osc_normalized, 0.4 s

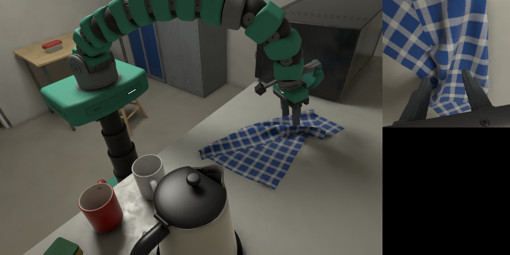R 741 258 964, 12 14 -98, -85 52 -3, 45. Camera 974 -391 1438, -58 54 -61, 73 68 -10

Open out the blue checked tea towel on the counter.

[-0.165, -0.183, 0.030, -0.207, 0.151, 0.270, 0.18]
